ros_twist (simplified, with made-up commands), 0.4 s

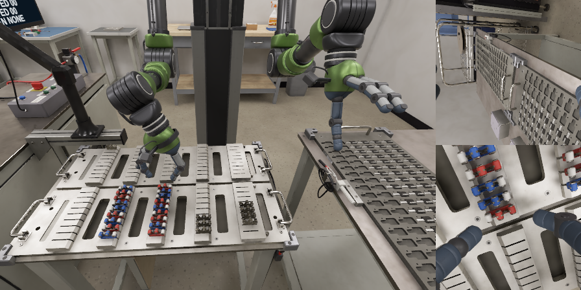R 558 -196 90, 0 -15 -99, -23 -96 14, 69, tips 0 -34 146, 12 31 147, -12 74 147. L 671 221 303, 88 0 -47, -47 0 -88, 126, tips 0 75 145, 12 -74 147, -12 -74 147. Base. Camera 987 -71 512, -79 6 -61, 6 100 2

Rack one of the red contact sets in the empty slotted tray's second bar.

right_twist: {linear: {x: -0.006, y: 0.004, z: -0.088}, angular: {x: 0.00, y: 0.00, z: 0.00}}
right_gripper: {position: 0.070}
right_thumb: {thumb_x: 0.000, thumb_y: 0.000, thumb_z: 0.000}
right_index: {index_x: 0.000, index_y: 0.000, index_z: 0.000}
right_middle: {middle_x: 0.000, middle_y: 0.000, middle_z: 0.000}
left_twist: {linear: {x: 0.000, y: 0.000, z: 0.000}, angular: {x: 0.00, y: 0.00, z: 0.00}}
left_gripper: {position: 0.126}
left_thumb: {thumb_x: 0.000, thumb_y: 0.000, thumb_z: 0.000}
left_index: {index_x: 0.000, index_y: 0.000, index_z: 0.000}
left_middle: {middle_x: 0.000, middle_y: 0.000, middle_z: 0.000}
cmd_vel: {linear: {x: 0.000, y: 0.000}, angular: {z: 0.000}}
